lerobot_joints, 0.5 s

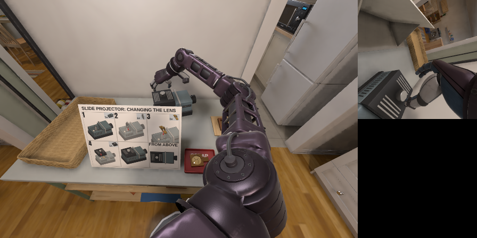R joints 54 68 -38 76 95 -65 -69, 550 -424 228, 35 -22 -91, 53 84 1, 62, tips 13 2 104, 19 77 106, 5 76 106, -9 35 53, -18 33 48. Torso joints 671. Base. Head -48 47. Camera 105 -62 611, 45 -50 -74, -74 -67 0
{"j1.pos": 54.1, "j2.pos": 68.2, "j3.pos": -38.2, "j4.pos": 75.7, "j5.pos": 94.7, "j6.pos": -65.5, "j7.pos": -68.5, "grip.pos": 77, "thumb_x.pos": 12.6, "thumb_y.pos": 2.1, "thumb_z.pos": 104.3, "index_x.pos": 19.3, "index_y.pos": 76.6, "index_z.pos": 105.5, "middle_x.pos": 5.2, "middle_y.pos": 76.4, "middle_z.pos": 105.6, "ring_x.pos": -8.7, "ring_y.pos": 34.5, "ring_z.pos": 53.3, "little_x.pos": -18.5, "little_y.pos": 33.4, "little_z.pos": 48.3, "t1.pos": 670.5, "forward.pos": 0.0, "left.pos": 0.0, "turn_left.pos": 0.0, "pan.pos": -47.8, "tilt.pos": 47.4}

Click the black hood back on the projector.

{"j1.pos": 44.0, "j2.pos": 85.6, "j3.pos": -37.3, "j4.pos": 105.5, "j5.pos": 98.3, "j6.pos": -54.7, "j7.pos": -50.2, "grip.pos": 77, "thumb_x.pos": 12.7, "thumb_y.pos": 2.2, "thumb_z.pos": 104.3, "index_x.pos": 20.3, "index_y.pos": 76.6, "index_z.pos": 105.5, "middle_x.pos": 5.3, "middle_y.pos": 76.3, "middle_z.pos": 105.6, "ring_x.pos": -8.7, "ring_y.pos": 34.5, "ring_z.pos": 55.3, "little_x.pos": -18.0, "little_y.pos": 33.3, "little_z.pos": 50.1, "t1.pos": 670.0, "forward.pos": 0.0, "left.pos": 0.1, "turn_left.pos": 0.0, "pan.pos": -47.8, "tilt.pos": 47.4}
